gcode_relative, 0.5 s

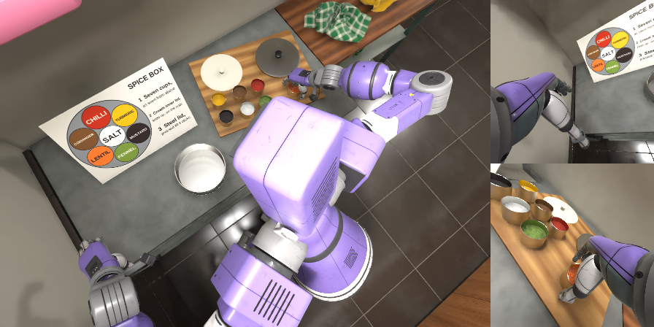R 285 -486 49, 0 0 -100, 99 -17 0, 48, tips 15 4 124, 15 90 126, 6 44 75, -10 40 66. L 391 317 325, 0 0 -100, -100 0 0, 96, tips 15 12 123, 21 -106 124, 4 -106 125, -13 -107 122. Base. Camera 180 131 1060, 9 -24 -97, -84 -54 5

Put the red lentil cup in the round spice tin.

T1 G91 G1 X-2.0 Y-12.6 Z-0.1 A0.0 B0.0 C0.0 S48.8
